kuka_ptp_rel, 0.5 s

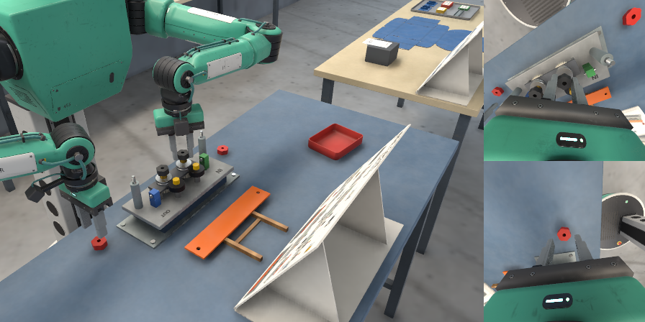R joints 82 61 -94 129 79 -84 -22, 439 -262 63, 1 -1 -100, -100 0 -1, 42. L joints 81 21 -83 113 83 -96 54, 462 4 118, 0 0 -100, 61 79 0, 28. Torso joints 636. Base. Camera 1102 -624 713, -48 66 -57, 81 59 -1

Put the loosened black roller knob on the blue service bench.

L: PTP_REL {A1 -2.14, A2 -0.14, A3 2.30, A4 0.17, A5 -1.35, A6 -1.92, A7 58.20}
L: GRIP(15.3)
